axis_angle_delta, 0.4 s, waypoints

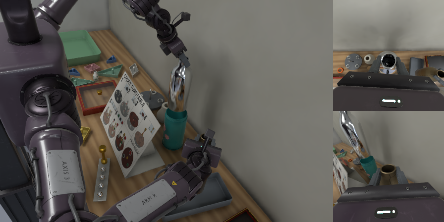R 505 -273 1094, 67 65 -35, 69 -72 -1, 41. L 562 6 1241, 57 -4 -82, -8 -100 0, 41. Base. Camera 81 -700 1697, 40 66 -64, 89 -46 8

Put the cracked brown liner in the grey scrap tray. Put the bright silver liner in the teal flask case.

right position: 2.1 1.8 -0.5; rotation: -0.40 0.55 -0.73 16.8; gripper: 3.2
left position: 0.0 0.0 0.1; rotation: 0.59 -0.79 -0.15 0.1; gripper: 3.2
base: 0.0 0.0 0.0
